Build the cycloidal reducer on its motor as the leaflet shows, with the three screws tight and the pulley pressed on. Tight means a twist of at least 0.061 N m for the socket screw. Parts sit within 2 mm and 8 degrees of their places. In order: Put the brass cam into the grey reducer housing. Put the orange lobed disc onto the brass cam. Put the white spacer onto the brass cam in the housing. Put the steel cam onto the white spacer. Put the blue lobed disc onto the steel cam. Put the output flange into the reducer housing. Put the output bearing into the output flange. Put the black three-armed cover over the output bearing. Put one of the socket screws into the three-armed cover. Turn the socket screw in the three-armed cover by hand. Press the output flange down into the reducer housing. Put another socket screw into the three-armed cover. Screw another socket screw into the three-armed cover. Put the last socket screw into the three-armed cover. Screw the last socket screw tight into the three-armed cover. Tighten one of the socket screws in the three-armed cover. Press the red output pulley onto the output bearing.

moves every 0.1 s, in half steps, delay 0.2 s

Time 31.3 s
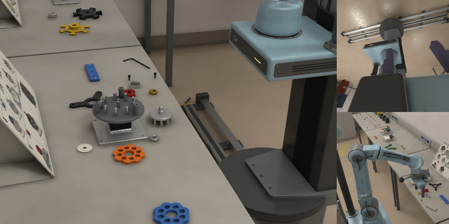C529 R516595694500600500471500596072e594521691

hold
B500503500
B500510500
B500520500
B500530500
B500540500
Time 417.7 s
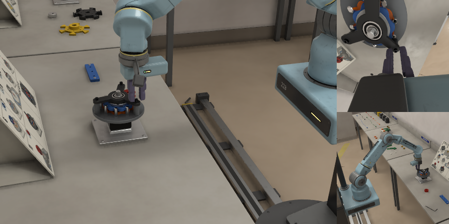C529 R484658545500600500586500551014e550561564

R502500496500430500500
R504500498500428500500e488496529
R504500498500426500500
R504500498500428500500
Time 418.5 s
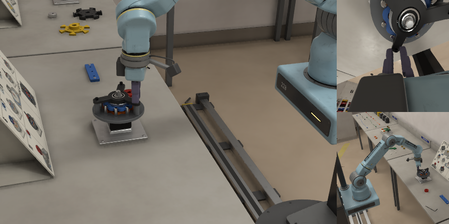C529 R486658544499600500500500600014e546560573

R504500500500426500500
R504500502500426500500
R504500502500428500500
R502500502500428500500
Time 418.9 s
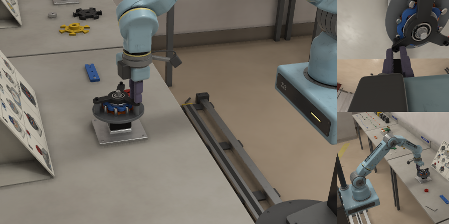C529 R487657544500600500441500581014e544560579

R502500502500428500500
R504500504500428500500
R502500506500428500500
R502500504500428500500
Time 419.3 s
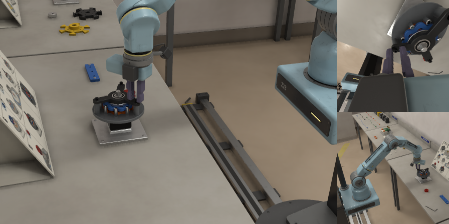C529 R487657545500600500410500543014e543560583

R500502504500428500500
R502502504500428500500
R502500504500430500500
R500500504500428500500
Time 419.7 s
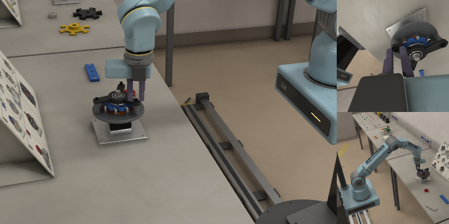C529 R487658546500600500402500482014e540562589

R498500504498426500500
R496500504498428500500
R496500504500428500500
R496500502500428500500
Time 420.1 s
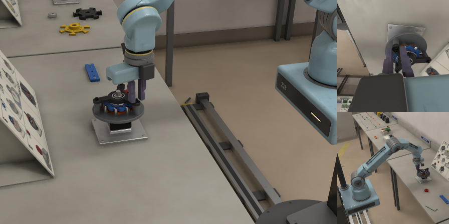C529 R487658546500600500422500438014e539563592

R496500502500434500500
R498500498500460500500
R498500494500486500500
hold
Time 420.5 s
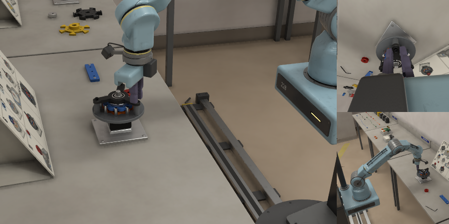C529 R486658547500600500465500406014e537565596

hold
R500500500500502500493
hold
hold
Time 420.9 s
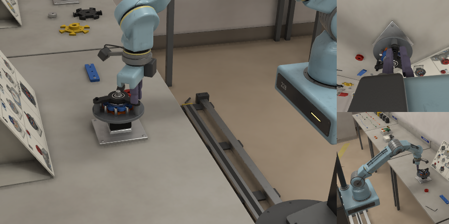C529 R486658546500600500471500404014e536565596

R500500500500500500497
hold
hold
hold
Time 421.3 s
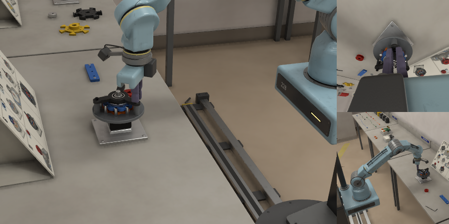C529 R486658546500600500470500405006e536565596

hold
R500500500500530500500
R502500500500562500500e504494492
R502500498500572500500
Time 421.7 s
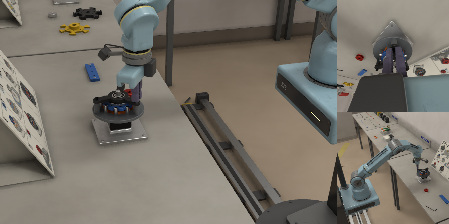C529 R486658546500600500462500408006e537565595

R502500498500572500500
R502500498500574500500
R502500498500572500500
R502500498500572500500
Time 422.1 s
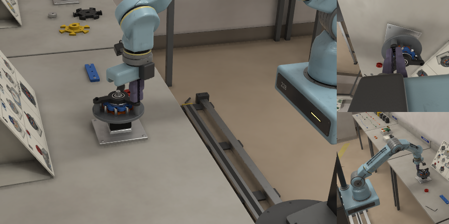C529 R486658546500600500423500436006e538564593

R502500498500572500500
R500500498500574500500
R500500498502574498500
R500500498502572498500
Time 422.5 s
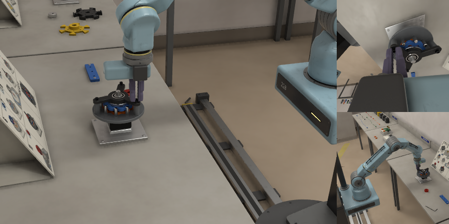C529 R486658545500600499401500487006e540562589

R500500498500570500500
R500500498500572500500
R500500498500574500500
R498500498500574500500
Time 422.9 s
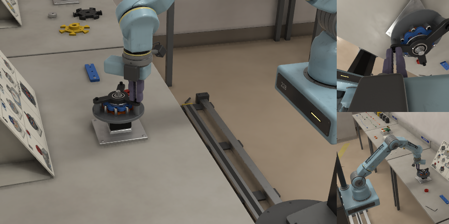C529 R486658545500600499409500541006e542561584

R498500498500572500500
R498500498500572500500
R498500500500572500500
R498500500500572498500
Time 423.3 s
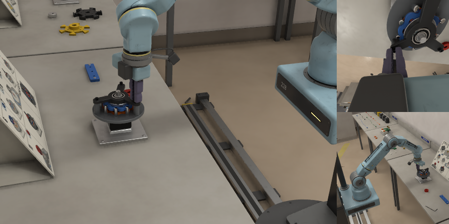C529 R486658545499600499451500587006e545560578

R498500500500572498500
R498500500502574500500
R498500500502572500500
R498500502500570500500e505502484
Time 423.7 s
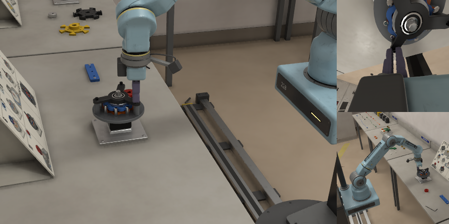C529 R486658545499600500505500600006e547560572

R496500502500572500500
R498500502500572500500
R498500502500574500500
R498500502500574500500
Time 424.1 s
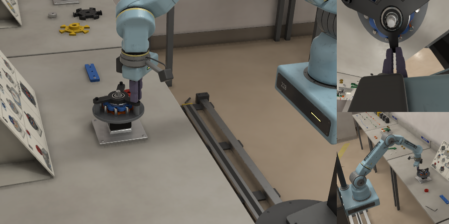C529 R485658545500600500551500586006e548560569

R498500502500572500500
R498500502500572500500
R498498502500572500500
R500498502500572500500
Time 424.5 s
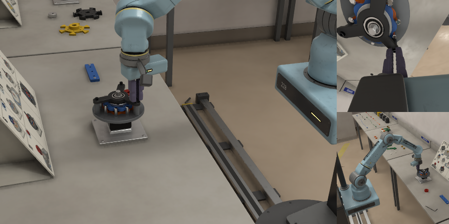C529 R485658545500600500592500540006e550561563

R500498502500572500500
R500498502500572500500
R500498502500572500500
R500498502500572500500
